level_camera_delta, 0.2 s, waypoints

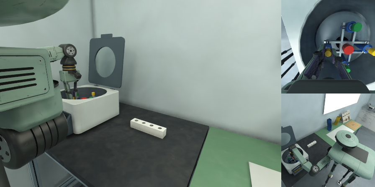R -373 239 736, 0 100 0, 55 0 84, 18. Base. Camera 385, 1 27 96, 100 -2 0

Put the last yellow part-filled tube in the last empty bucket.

R500505500499499500482 B500500500
